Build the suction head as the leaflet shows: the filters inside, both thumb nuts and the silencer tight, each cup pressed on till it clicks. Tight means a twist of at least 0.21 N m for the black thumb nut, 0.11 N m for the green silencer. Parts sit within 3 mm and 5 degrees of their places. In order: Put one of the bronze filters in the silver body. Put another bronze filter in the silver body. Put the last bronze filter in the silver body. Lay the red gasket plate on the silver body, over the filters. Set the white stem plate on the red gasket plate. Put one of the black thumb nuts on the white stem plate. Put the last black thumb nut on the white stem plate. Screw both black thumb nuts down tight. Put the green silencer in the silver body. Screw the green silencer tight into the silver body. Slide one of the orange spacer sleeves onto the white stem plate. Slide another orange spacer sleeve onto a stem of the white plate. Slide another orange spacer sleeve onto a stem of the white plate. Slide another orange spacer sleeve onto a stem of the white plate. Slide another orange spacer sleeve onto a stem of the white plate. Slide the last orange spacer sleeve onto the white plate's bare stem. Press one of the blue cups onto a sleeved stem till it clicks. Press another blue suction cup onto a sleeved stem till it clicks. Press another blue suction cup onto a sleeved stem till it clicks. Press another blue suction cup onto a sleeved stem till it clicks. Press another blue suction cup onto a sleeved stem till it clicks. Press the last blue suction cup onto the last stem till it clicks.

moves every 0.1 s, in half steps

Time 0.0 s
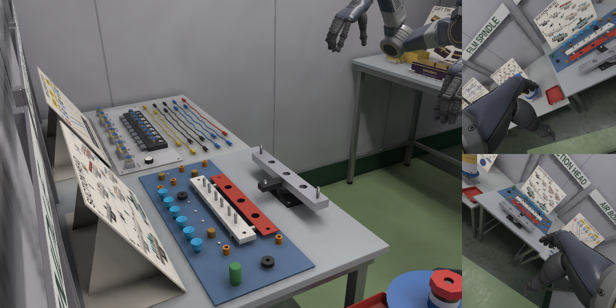C526 R592571576500600500415500447096t515488623i521606624m504606625r487607622l472604602e648580624 L615579452500600500585500553096t515512623i521394624m504394625r487393622l472396602e687549408

R504498499 L504498499
R509498492
R515498481
R526498463
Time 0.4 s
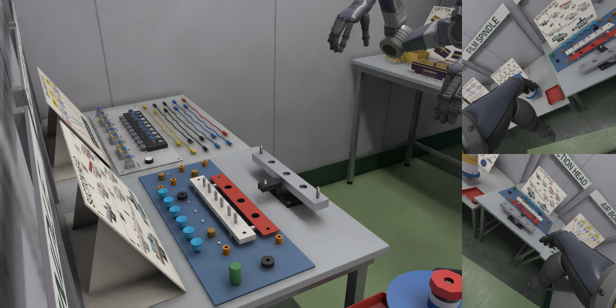C526 R594571573500600500415500447096t515488623i521606624m504606625r487607622l472604602e647580624 L615578452500600500585500553096t515512623i521394624m504394625r487393622l472396602e687549408

R537498445
R546498434
R547500429e479480497
R544500436
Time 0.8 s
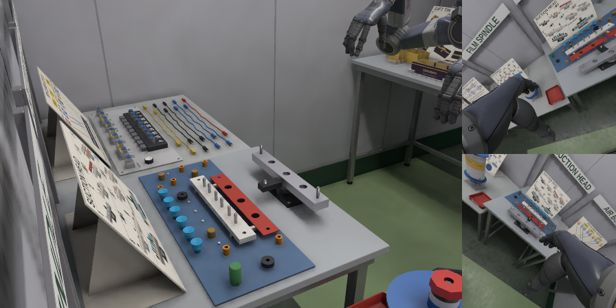C526 R603571559500600500415500447096t515488623i521606624m504606625r487607622l472604602e643577623 L615578452500600500585500553096t515512623i521394624m504394625r487393622l472396602e687549408

R538498447
R528498461e481480497
R518498475e494478503
R512498486e501482504
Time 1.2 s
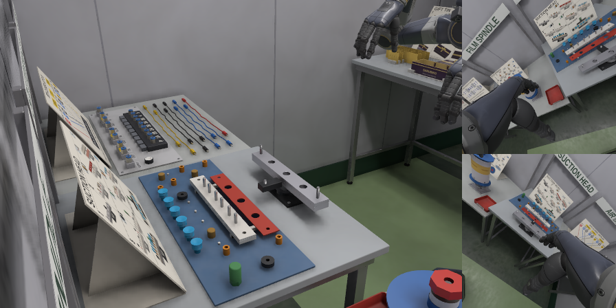C526 R608571551500600500415500447096t515488623i521606624m504606625r487607622l472604602e640572623 L615579452500600500585500553096t515512623i521394624m504394625r487393622l472396602e686549408

hold
R504500499
hold
hold
hold
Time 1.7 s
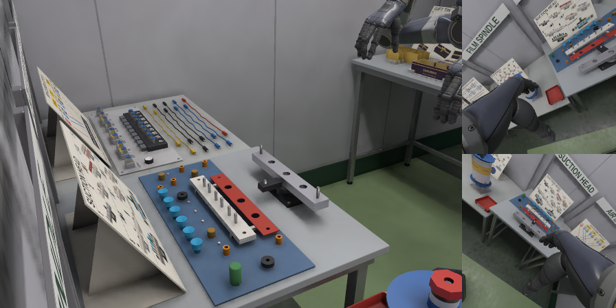C526 R608571551500600500415500447096t515488623i521606624m504606625r487607622l472604602e640571623 L615578452500600500585500553096t515512623i521394624m504394625r487393622l472396602e686549408

R504496499
R506496499
R506496497
hold
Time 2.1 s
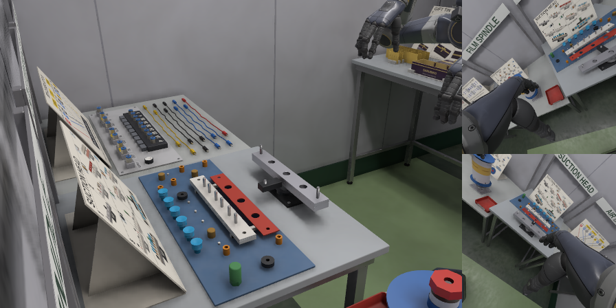C526 R608571551500600500415500447096t515488623i521606624m504606625r487607622l472604602e640571623 L615578452500600500585500553096t515512623i521394624m504394625r487393622l472396602e686549408

hold
hold
B502498500
B507494498
B515487497
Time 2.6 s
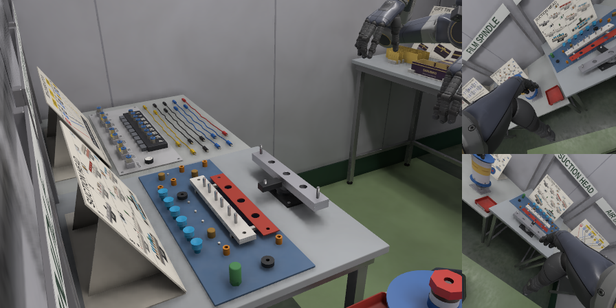C526 R608571551500600500415500447096t515488623i521606624m504606625r487607622l472604602e638570624 L614578452500600500585500553096t515512623i521394624m504394625r487393622l472396602e685549409

B523481495
B529475494
B535469492
B540465492
